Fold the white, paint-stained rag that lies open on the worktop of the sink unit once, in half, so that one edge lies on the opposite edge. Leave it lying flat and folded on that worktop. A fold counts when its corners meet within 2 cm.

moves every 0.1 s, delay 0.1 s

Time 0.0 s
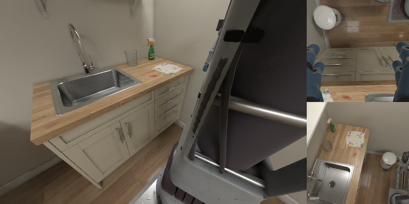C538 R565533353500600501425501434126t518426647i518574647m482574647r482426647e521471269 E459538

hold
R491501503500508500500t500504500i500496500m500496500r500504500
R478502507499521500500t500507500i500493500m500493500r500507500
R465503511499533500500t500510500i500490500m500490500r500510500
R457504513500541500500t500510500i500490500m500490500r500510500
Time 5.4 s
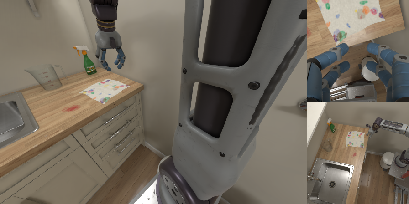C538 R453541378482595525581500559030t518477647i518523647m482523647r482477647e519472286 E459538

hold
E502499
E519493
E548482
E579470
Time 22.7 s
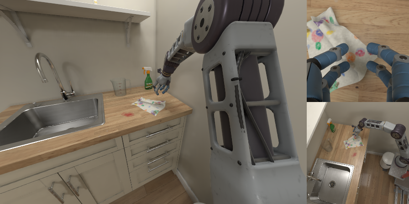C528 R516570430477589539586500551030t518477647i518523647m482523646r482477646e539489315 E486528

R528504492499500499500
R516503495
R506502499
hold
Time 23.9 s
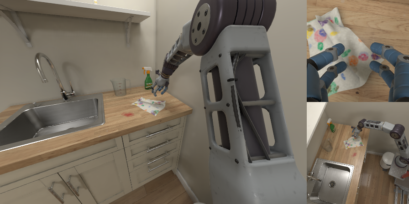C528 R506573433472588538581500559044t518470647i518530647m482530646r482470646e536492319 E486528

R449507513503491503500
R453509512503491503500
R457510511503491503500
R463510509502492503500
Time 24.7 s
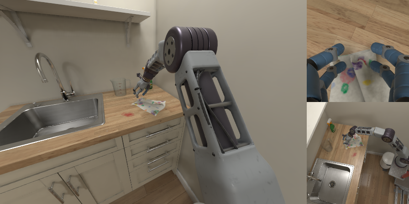C528 R472579441459584536566500576044t518470647i518530647m482530646r482470646e523503331 E486528

hold
hold
hold
R498508498
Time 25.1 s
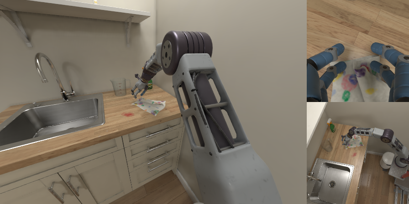C528 R469580442457583536564500577044t518470647i518530647m482530646r482470646e522505332 E486528

R496516497
R496519497
R499514499
R500508499
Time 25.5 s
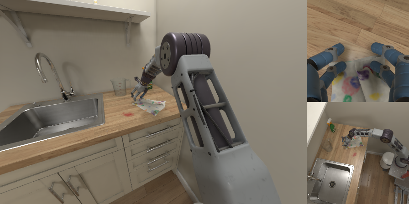C528 R468586441457583536564500577044t518470647i518530647m482530646r482470646e521505333 E486528

R500503500
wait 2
Rt500504500i500496500m500497500r500503500
R499500499t500506500i500495500m500495500r500505500
Ri500495500
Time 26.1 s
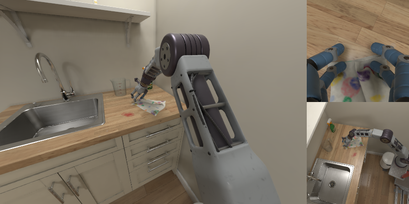C528 R468588441457583536564500577043t518470647i518530647m482530646r482470646e521506333 E486528

R499500498t500506500i500495500m500495500r500505500
Rt500506500i500495500m500495500r500505500
R499500499t500506500i500495500
R499500499t500506500i500495500m500495500r500505500
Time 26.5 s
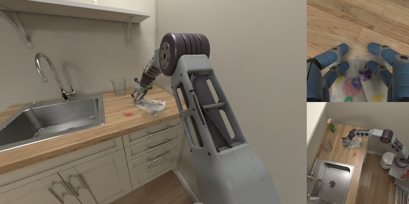C528 R468588441457583536564500577029t518478647i518524647m482524646r482476646e521505333 E486528

Rt500506500i500495500m500496500r500504500
Rt500506500i500495500m500496500r500504500
Rt500506500i500495500m500496500r500505500
Rt500506500i500495500m500496500
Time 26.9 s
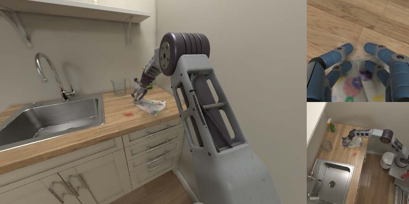C528 R467588440457583536564500577015t518487647i518517647m482519646r482482646e521505332 E486528

Rt500506500i500495500m500496500r500505500
Rt500506500i500495500m500496500r500505500
Rt500505500i500495500m500495500r500505500
Ri500494500r500505500
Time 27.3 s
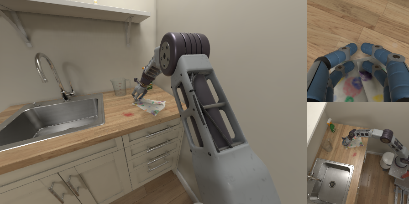C528 R467588440457583536564500577003t518493647i518512647m482515646r482486646e521505332 E486528

Rt500502500i500494500m500495500r500505500
Rt500505499i500494499m500495500r500505500
Rt500505499i500493499m500495500r500505500
Ri500492499m500495500r500505500
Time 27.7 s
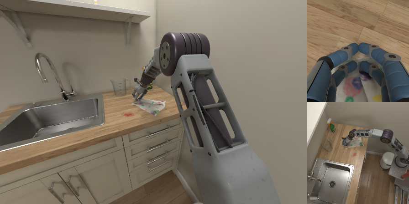C528 R467588440457583536564500577000t518496648i518508648m482509647r482492647e521505332 E486528

Rm500494500r500506500
Rm500493499r500507499
Rm500492499
Rt500507497i500489495m500491496r500509496
Rt500516492i500477488m500478489r500522489
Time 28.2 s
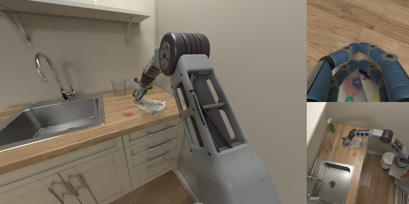C528 R467588440457583536564500577000t518496648i518507649m482508649r482493649e521505332 E486528

Rt500525485i500464477m500466478r500535478
Rt500531479i500457468m500458469r500542468
Rt500530480
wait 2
Rr500541470
hold
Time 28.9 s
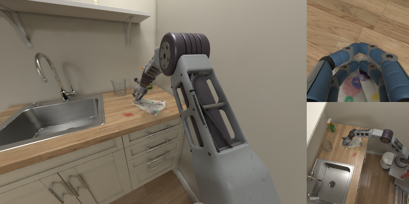C528 R468588440457583536564500577000t518497647i518507648m482509648r482494647e521505333 E486528

hold
hold
hold
hold
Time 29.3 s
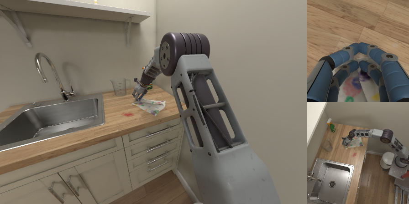C528 R467588440457583536564500577000t518497647i518507648m482508648r482494647e521505332 E486528

hold
hold
hold
hold
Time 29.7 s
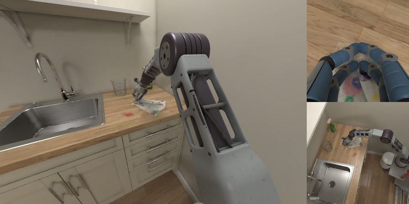C528 R467588440457583536564500577000t518497647i518507648m482508648r482495647e521505332 E486528

hold
hold
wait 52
R501493502
R502486503
